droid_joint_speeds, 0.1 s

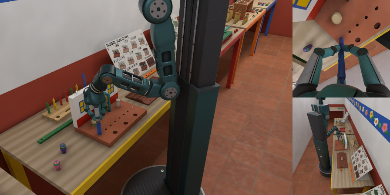R joints 10 -17 133 -16 -80 -157, 320 -74 122, 0 0 -100, -81 58 0, 8, tips 0 -12 152, 11 6 153, -11 6 153. Torso joints 730. Base. Camera 424 821 774, -30 -79 -53, -94 35 0

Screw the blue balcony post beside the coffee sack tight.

[-0.28, 0.15, -0.11, -0.69, -0.51, 1.05, 1.00, 0.000, 0.000, 0.000, 0.000, 0.000, 0.000, -0.010, 0.004, 0.007, 0.000, 0.000, 0.000, 0.00]
